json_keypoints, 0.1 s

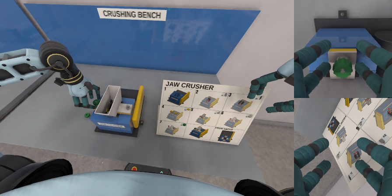R 331 -332 314, 0 -1 -100, 87 49 0, 36, tips 19 -26 131, 19 26 131, -19 26 131, -19 -26 131. L 366 283 180, 0 0 -100, 100 -5 1, 33, tips 19 25 131, 19 -23 131, -19 -26 131, -19 26 131. Camera 127 7 550, 60 5 -80, 9 -100 0
{"right": {"points": [331.1, -331.0, 434.4, 306.6, -345.8, 314.5, 355.7, -317.9, 314.3], "thumb": [18.5, -26.2, 130.8], "index": [18.6, 26.4, 131.1], "middle": [-18.6, 26.2, 131.1], "ring": [-18.6, -26.4, 131.1]}, "left": {"points": [365.3, 283.4, 300.0, 392.2, 281.5, 180.1, 339.6, 284.3, 179.9], "thumb": [18.6, 25.4, 131.1], "index": [18.6, -23.4, 130.5], "middle": [-18.6, -26.1, 131.0], "ring": [-18.6, 26.0, 131.1]}}

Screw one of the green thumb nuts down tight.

{"right": {"points": [331.1, -331.0, 434.3, 306.4, -346.0, 314.4, 355.8, -317.9, 314.2], "thumb": [18.5, -26.2, 131.6], "index": [18.6, 26.3, 131.1], "middle": [-18.6, 26.4, 131.2], "ring": [-18.6, -25.8, 131.2]}, "left": {"points": [357.3, 282.1, 300.6, 385.7, 292.9, 180.7, 330.1, 271.0, 180.5], "thumb": [18.6, 27.7, 131.6], "index": [18.6, -28.4, 131.3], "middle": [-18.6, -29.1, 131.0], "ring": [-18.6, 29.8, 131.5]}}
